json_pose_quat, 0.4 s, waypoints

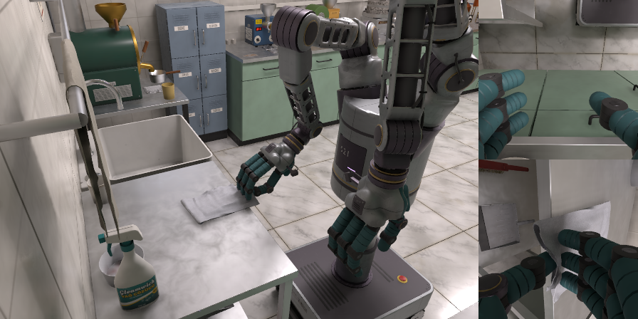R 545 -112 892, 76 1 -65, 65 0 76, 0, tips 0 -15 230, 37 12 233, 0 14 234, -37 13 234. L 447 403 1006, 0 0 -100, -100 -1 0, 96, tips 0 63 232, 37 -61 235, 0 -61 235, -37 -61 235. Camera 1034 856 1695, -36 -78 -52, -91 42 0
{"right": {"position": [0.545, -0.112, 0.892], "rotation": [0.295, 0.641, 0.643, 0.298], "gripper": 0.000, "thumb": [0.000, -0.015, 0.230], "index": [0.037, 0.012, 0.233], "middle": [0.000, 0.014, 0.234], "ring": [-0.037, 0.013, 0.234]}, "left": {"position": [0.447, 0.403, 1.006], "rotation": [0.002, 0.709, -0.705, 0.001], "gripper": 0.096, "thumb": [0.000, 0.063, 0.232], "index": [0.037, -0.061, 0.235], "middle": [0.000, -0.061, 0.235], "ring": [-0.037, -0.061, 0.235]}}

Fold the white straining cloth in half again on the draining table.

{"right": {"position": [0.549, -0.112, 0.923], "rotation": [0.255, 0.658, 0.661, 0.257], "thumb": [0.000, -0.014, 0.230], "index": [0.037, 0.013, 0.234], "middle": [0.000, 0.011, 0.233], "ring": [-0.037, 0.014, 0.234]}, "left": {"position": [0.447, 0.402, 1.007]}}
